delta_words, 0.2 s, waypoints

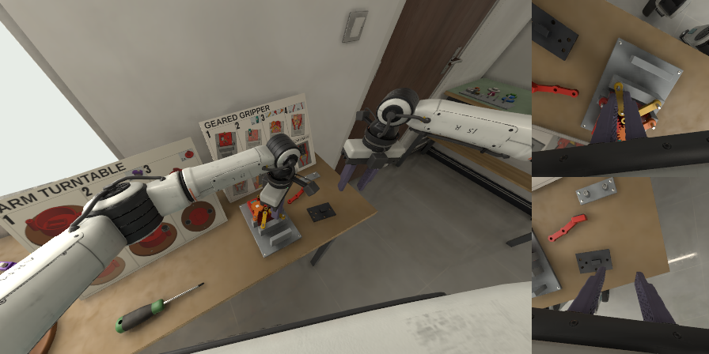R 267 436 347, 0 100 0, 100 0 2, 51. L 36 509 294, 0 100 0, -49 0 -87, 11. Base. Head -10 49. Camera 568, 0 75 66, 100 0 0

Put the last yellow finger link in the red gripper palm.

R right 0 L tipaway 0 open 15 B500500500
